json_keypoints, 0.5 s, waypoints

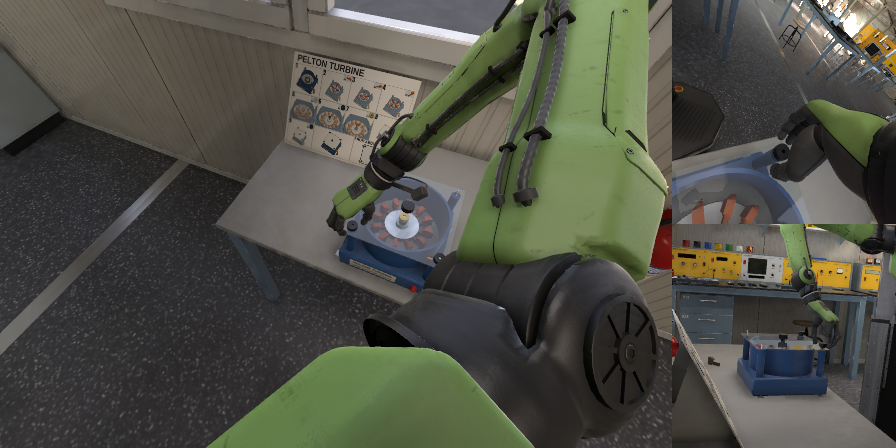R 371 -295 177, 3 -7 -100, 29 95 -6, 40, tips 15 19 124, 24 74 126, 7 74 125, -10 40 66. Base. Head -37 57. Camera 106 -43 748, 43 -33 -84, -61 -80 0
{"arm": {"points": [368.2, -286.6, 296.3, 362.5, -323.5, 178.4, 380.0, -266.6, 174.8], "thumb": [15.1, 19.5, 124.3], "index": [24.1, 73.9, 125.6], "middle": [6.8, 74.4, 125.4], "ring": [-10.1, 40.2, 65.9]}, "base": [0.0, 0.0, 0.000], "head": [-0.651, 1.001]}

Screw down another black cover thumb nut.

{"arm": {"points": [366.2, -282.7, 295.6, 376.4, -323.9, 179.5, 366.3, -265.2, 173.2], "thumb": [15.2, 19.5, 124.3], "index": [24.0, 74.6, 125.7], "middle": [6.8, 74.5, 125.4], "ring": [-10.2, 40.2, 66.0]}}
